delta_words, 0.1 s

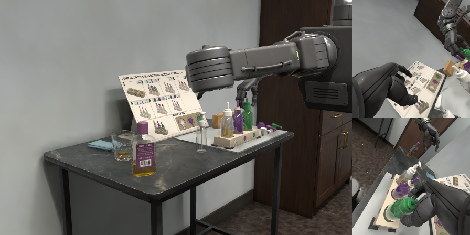R 286 250 1459, 1 100 2, -87 2 -49, 43, tips 13 11 104, 20 67 105, 6 67 106, -9 33 56, -18 33 49. L 82 175 1279, -8 77 64, 8 64 -76, 25, tips 6 -21 104, 17 -79 105, 5 -37 53, -9 -36 47, -17 -35 42. Base. Camera 397, 0 20 98, 100 1 0

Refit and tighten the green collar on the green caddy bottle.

R left 1 up 1 near 1 tipnear 1 ccw 7 close 1t500500500i500500500m500500500l500500499 L right 0 tipaway 0 open 1t500500500i500500500m500500500r500501500l500500500 B500500500
